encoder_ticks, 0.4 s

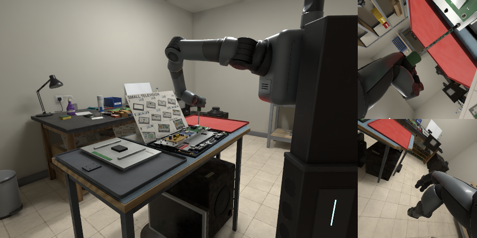R joints -34 105 1 84 -26 44 102, 469 -516 184, 0 0 -100, 84 55 0, 63, tips 16 7 123, 27 86 125, 6 86 125, -16 86 121. L joints 79 82 -117 86 -103 -31 110, 666 347 176, 97 20 -15, -17 97 19, 0, tips 23 -35 95, 24 -40 69, 6 -38 65, -13 -37 59. Torso joints 740. Base. Camera -683 453 370, 98 1 -22, 1 -100 -1
1657,3245,2062,3001,1755,2546,3209,63,16,7,123,27,86,125,6,86,125,-16,86,121,2950,2984,720,3029,882,1694,3298,0,23,-35,95,24,-40,69,6,-38,65,-13,-37,59,740,0,0,2048

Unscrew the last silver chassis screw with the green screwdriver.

1651,3245,2073,2999,1750,2550,3215,62,17,8,123,27,85,125,6,87,125,-16,86,121,2855,2999,778,3127,1371,1654,2843,0,23,-36,94,24,-41,66,6,-40,60,-13,-38,58,737,0,0,2048
